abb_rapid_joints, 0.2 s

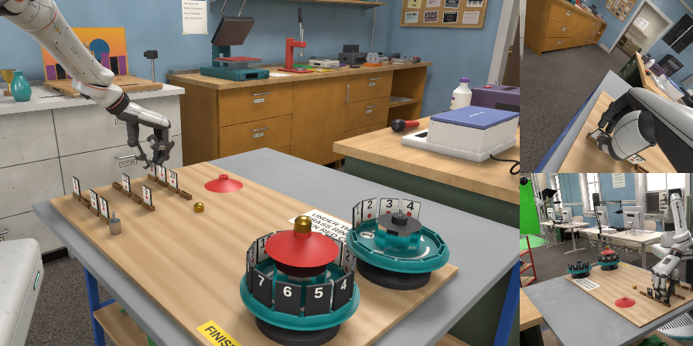R joints -71 47 77 -63 44 72, 401 697 74, 7 3 -100, 91 41 7, 16, tips 21 48 177, 34 86 178, 9 85 178, -14 57 94, -30 56 84. Torso joints 518. Base. Camera 335 -515 465, 29 89 -34, 95 -31 2
MoveAbsJ [-71.0,47.0,76.6,-63.2,43.7,72.4], vmax, fine, tool0;
g_MoveTo 15.5;
Set_thumb [20.8,48.3,176.7];
Set_index [34.0,85.5,178.3];
Set_middle [8.9,84.7,178.0];
Set_ring [-14.0,57.1,93.5];
Set_little [-30.2,55.6,84.4];
Set_torso [518.1];
Set_base [0.0,0.0,0.0];

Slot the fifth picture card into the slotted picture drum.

MoveAbsJ [-70.9,47.2,76.8,-63.6,43.1,73.2], vmax, fine, tool0;
g_MoveTo 15.3;
Set_thumb [20.8,48.1,176.8];
Set_index [34.1,85.9,178.4];
Set_middle [8.9,84.8,178.0];
Set_ring [-14.1,57.4,93.6];
Set_little [-30.0,56.0,84.0];
Set_base [-0.2,0.1,0.0];
